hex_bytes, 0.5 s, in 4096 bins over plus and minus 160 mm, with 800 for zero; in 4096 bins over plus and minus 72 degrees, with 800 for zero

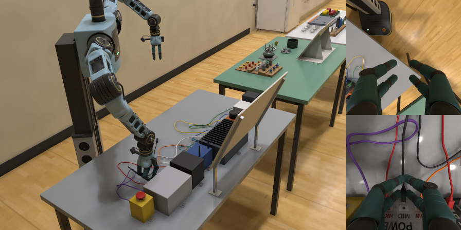R -167 1003 1222, -3 100 2, 60 0 80, 0, tips 18 -2 130, 19 7 131, -19 11 131, -19 -11 131. L -137 732 2047, 0 100 0, -5 0 100, 25, tips 18 20 131, 19 -21 131, -19 -20 131, -19 21 131. Base. Camera 1051, -3 49 87, 100 6 0

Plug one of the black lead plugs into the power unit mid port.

75580E7F57FA8387FFFFF800800800800800800800800800800800800800800800800800800C6E800800800800800800800800800800800800800800800
